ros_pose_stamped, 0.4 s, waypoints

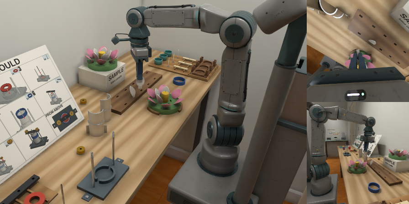R 420 44 140, -10 6 -99, 70 -71 -11, 4. Camera -120 901 649, 41 -75 -52, -86 -51 6
pose: {position: {x: 0.4198, y: 0.0436, z: 0.1403}, orientation: {x: -0.924, y: -0.378, z: 0.035, w: 0.044}}
gripper: {position: 0.0040}

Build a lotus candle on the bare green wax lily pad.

pose: {position: {x: 0.3853, y: 0.0146, z: 0.1399}, orientation: {x: -0.989, y: -0.138, z: -0.003, w: 0.047}}
gripper: {position: 0.0049}
